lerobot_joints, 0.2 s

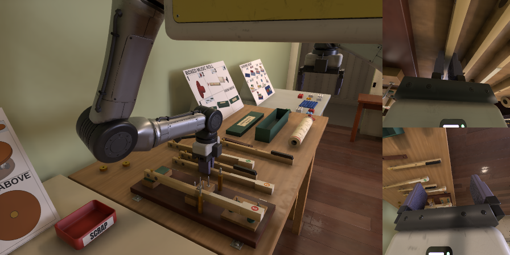R joints 48 3 -53 84 41 -110 57, 517 24 270, 0 0 -100, 0 -100 0, 94. L joints -18 19 -8 106 16 -86 104, 279 290 20, 0 0 -100, 100 3 0, 12. Torso joints 517. Camera -351 -65 455, 78 51 -37, 54 -84 -1
{"right_j1.pos": 47.6, "right_j2.pos": 3.1, "right_j3.pos": -53.5, "right_j4.pos": 83.9, "right_j5.pos": 40.8, "right_j6.pos": -109.6, "right_j7.pos": 57.3, "right_grip.pos": 100, "left_j1.pos": -17.5, "left_j2.pos": 19.4, "left_j3.pos": -8.3, "left_j4.pos": 106.3, "left_j5.pos": 15.6, "left_j6.pos": -85.6, "left_j7.pos": 104.4, "left_grip.pos": 13, "t1.pos": 517.4}

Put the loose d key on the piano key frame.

{"right_j1.pos": 47.6, "right_j2.pos": 3.1, "right_j3.pos": -53.5, "right_j4.pos": 83.9, "right_j5.pos": 40.8, "right_j6.pos": -109.6, "right_j7.pos": 57.3, "right_grip.pos": 100, "left_j1.pos": -17.6, "left_j2.pos": 19.5, "left_j3.pos": -8.2, "left_j4.pos": 106.9, "left_j5.pos": 15.7, "left_j6.pos": -86.1, "left_j7.pos": 104.5, "left_grip.pos": 9, "t1.pos": 517.5}
